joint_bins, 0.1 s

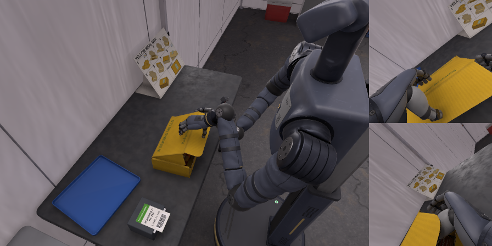R joints 11 35 -70 101 115 87 16, 471 -190 897, 97 25 -6, 25 -97 -2, 36, tips 16 18 123, 21 69 125, 4 69 125, -13 69 122, -27 71 109. L joints 17 1 -54 115 158 97 -132, 439 -36 946, 14 0 -99, -99 -1 -14, 80, tips 14 1 124, 21 -93 125, 4 -93 125, -13 -94 121, -28 -95 107. Torso joints 780. Base. Camera 218 621 1759, 25 -63 -73, -94 -34 -3

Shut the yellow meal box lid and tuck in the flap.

128 128 128 128 128 128 128 100 128 128 128 128 128 128 128 128 128 128 128 128 128 128 128 128 127 125 132 125 132 127 181 128 128 128 128 128 128 128 129 128 128 128 128 128 128 128 128 128 128 128
